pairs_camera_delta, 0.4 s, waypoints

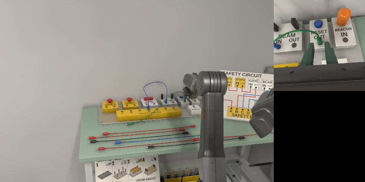R 328 35 1483, -14 36 92, 99 -3 16, 23. Base. Camera 1575, 2 -91 -41

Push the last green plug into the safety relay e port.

position x=+0 y=-40 z=-117 rotation rx=-3.0 ry=+7.7 rz=+19.4 | base forward=+0 left=+0 turn_left=+0.0
